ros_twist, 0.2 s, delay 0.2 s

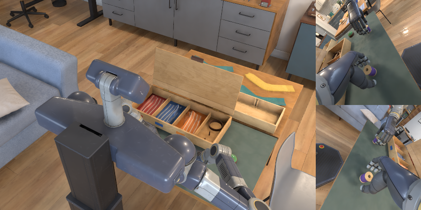R 315 -173 35, 0 0 -100, 18 98 0, 61, tips 15 9 125, 21 85 125, 4 85 125, -13 86 122, -27 87 109. L 343 90 33, -1 0 -100, -21 98 0, 59, tips 15 -10 125, 21 -84 125, 4 -84 125, -13 -85 122, -28 -87 110. Base. Camera -506 -506 1207, 64 40 -66, 53 -85 0

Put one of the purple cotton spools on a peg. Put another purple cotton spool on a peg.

right_twist: {linear: {x: 0.000, y: -0.001, z: -0.002}, angular: {x: 0.00, y: 0.00, z: 0.00}}
right_gripper: {position: 0.048}
right_thumb: {thumb_x: 0.000, thumb_y: 0.034, thumb_z: 0.000}
right_index: {index_x: 0.000, index_y: -0.016, index_z: 0.000}
right_middle: {middle_x: 0.000, middle_y: -0.013, middle_z: 0.000}
right_ring: {ring_x: 0.000, ring_y: -0.013, ring_z: 0.000}
right_little: {little_x: 0.000, little_y: -0.022, little_z: 0.000}
left_twist: {linear: {x: 0.000, y: -0.008, z: 0.006}, angular: {x: 0.00, y: -0.02, z: 0.00}}
left_gripper: {position: 0.050}
left_thumb: {thumb_x: 0.000, thumb_y: -0.011, thumb_z: 0.000}
left_index: {index_x: 0.000, index_y: 0.013, index_z: 0.000}
left_middle: {middle_x: 0.000, middle_y: 0.013, middle_z: 0.000}
left_ring: {ring_x: 0.000, ring_y: 0.013, ring_z: 0.000}
left_little: {little_x: 0.000, little_y: 0.010, little_z: 0.000}
cmd_vel: {linear: {x: 0.000, y: 0.000}, angular: {z: 0.00}}
